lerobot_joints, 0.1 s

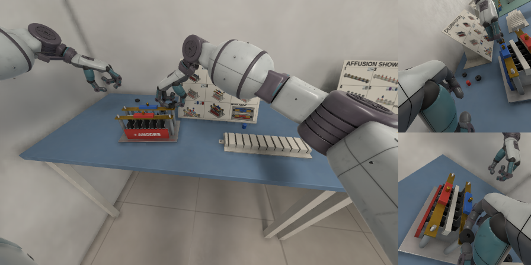R joints 123 -1 -76 71 100 -70 -31, 710 342 112, 0 0 -100, -18 98 0, 10, tips 21 37 133, 29 80 135, 9 55 88. L joints 4 98 34 76 135 -68 -61, 689 672 153, 11 -10 -99, -70 70 -14, 18, tips 25 -32 134, 25 -85 135, 9 -55 92. Torso joints 282. Camera 256 31 419, 71 28 -65, 37 -93 0
{"right_j1.pos": 122.6, "right_j2.pos": -1.4, "right_j3.pos": -76.2, "right_j4.pos": 70.8, "right_j5.pos": 100.2, "right_j6.pos": -69.7, "right_j7.pos": -30.6, "right_grip.pos": 9, "right_thumb_x.pos": 20.8, "right_thumb_y.pos": 36.6, "right_thumb_z.pos": 133.4, "right_index_x.pos": 29.0, "right_index_y.pos": 79.6, "right_index_z.pos": 135.4, "right_middle_x.pos": 8.5, "right_middle_y.pos": 54.8, "right_middle_z.pos": 88.0, "left_j1.pos": 4.2, "left_j2.pos": 98.3, "left_j3.pos": 33.7, "left_j4.pos": 75.9, "left_j5.pos": 134.8, "left_j6.pos": -67.8, "left_j7.pos": -61.3, "left_grip.pos": 15, "left_thumb_x.pos": 24.5, "left_thumb_y.pos": -31.6, "left_thumb_z.pos": 133.6, "left_index_x.pos": 25.4, "left_index_y.pos": -85.0, "left_index_z.pos": 134.7, "left_middle_x.pos": 8.7, "left_middle_y.pos": -54.5, "left_middle_z.pos": 92.5, "t1.pos": 281.7}

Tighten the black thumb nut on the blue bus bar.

{"right_j1.pos": 122.6, "right_j2.pos": -1.4, "right_j3.pos": -76.2, "right_j4.pos": 71.0, "right_j5.pos": 100.1, "right_j6.pos": -69.7, "right_j7.pos": -30.4, "right_grip.pos": 0, "right_thumb_x.pos": 25.7, "right_thumb_y.pos": 37.6, "right_thumb_z.pos": 131.9, "right_index_x.pos": 26.2, "right_index_y.pos": 78.1, "right_index_z.pos": 133.9, "right_middle_x.pos": 8.5, "right_middle_y.pos": 54.8, "right_middle_z.pos": 87.7, "left_j1.pos": 4.2, "left_j2.pos": 98.2, "left_j3.pos": 33.7, "left_j4.pos": 75.9, "left_j5.pos": 134.8, "left_j6.pos": -67.8, "left_j7.pos": -61.3, "left_grip.pos": 15, "left_thumb_x.pos": 24.5, "left_thumb_y.pos": -31.5, "left_thumb_z.pos": 133.6, "left_index_x.pos": 25.5, "left_index_y.pos": -85.7, "left_index_z.pos": 134.7, "left_middle_x.pos": 8.8, "left_middle_y.pos": -54.5, "left_middle_z.pos": 92.6, "t1.pos": 281.7}
